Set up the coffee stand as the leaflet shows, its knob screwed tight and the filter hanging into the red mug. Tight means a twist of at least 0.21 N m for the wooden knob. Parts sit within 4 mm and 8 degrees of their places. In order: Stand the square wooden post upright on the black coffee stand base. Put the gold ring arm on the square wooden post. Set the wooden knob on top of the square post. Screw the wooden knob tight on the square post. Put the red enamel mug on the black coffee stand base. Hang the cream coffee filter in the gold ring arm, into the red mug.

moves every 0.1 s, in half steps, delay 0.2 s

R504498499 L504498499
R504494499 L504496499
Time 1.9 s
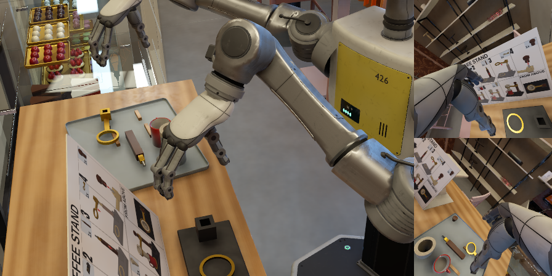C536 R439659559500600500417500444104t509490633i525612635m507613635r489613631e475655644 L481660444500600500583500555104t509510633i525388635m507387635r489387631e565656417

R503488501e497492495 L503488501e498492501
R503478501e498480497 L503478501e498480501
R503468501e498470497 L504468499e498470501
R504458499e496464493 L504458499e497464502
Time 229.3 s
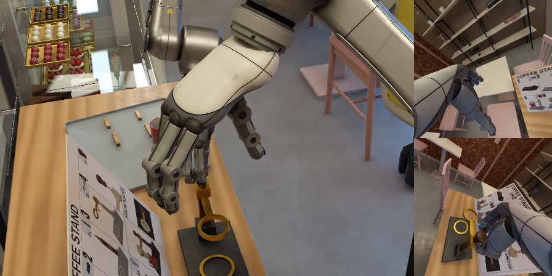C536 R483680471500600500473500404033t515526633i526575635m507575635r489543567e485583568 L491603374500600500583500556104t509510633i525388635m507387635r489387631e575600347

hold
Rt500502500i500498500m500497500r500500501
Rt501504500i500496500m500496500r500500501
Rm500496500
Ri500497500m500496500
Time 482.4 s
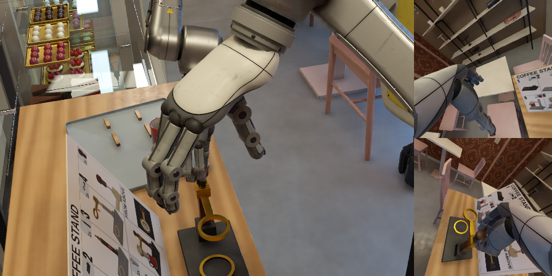C536 R483680471500600500473500404024t515530634i525570635m507570635r489543565e485583568 L491603375500600500583500556104t509510633i525388635m507387635r489387631e575600347

Ri500502500m500501500
Rt500499500m500502500
Rt500497500i500503500m500504500
Rt500497499m500503500
Rm500503500
Rt500499500i500502500r500500502
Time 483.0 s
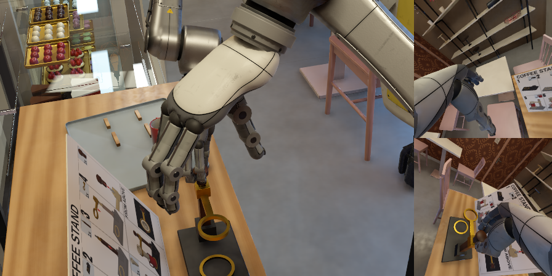C536 R483680471500600500473500404030t515527634i526573635m507574635r489544567e485583568 L491603374500600500583500556104t509510633i525388635m507387635r489387631e575600347

Ri500502500r500500503
Rt500499501m500501500r500500503
Rr500500502
Ri500501500
Rt500503500i500498500m500497500r500500501
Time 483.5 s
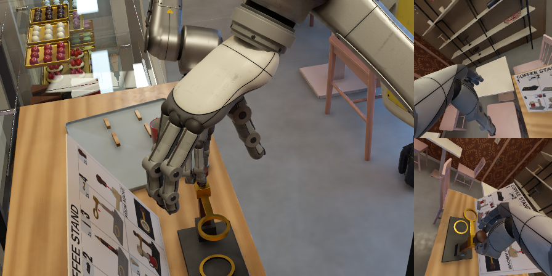C536 R483680471500600500473500404035t514525634i526576635m507576635r489543571e485583568 L491603375500600500583500556104t509510633i525388635m507387635r489387631e575600347

Rt501505500i500496500m500496500
Rt501505500m500496500
Rt501504500i500496500m500496500
Rt500499500i500496500m500496500
Rt500501499i500501500m499500500
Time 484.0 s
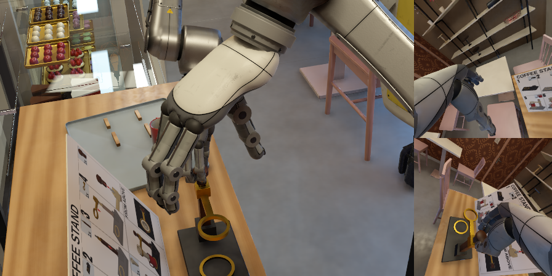C536 R483680471500600500473500404027t515529634i526572635m507572635r489543571e485583568 L491603375500600500583500556104t509510633i525388635m507387635r489387631e575600347

Rt501510497i499498499m500497498r500500498
Rt501515497i499497499m500496498r500500497
Rt501510498i499497499m500497499r500500497
Rt501511497i500496499m500496498r500500497
Rt501513497i499495499m500494498r500500497
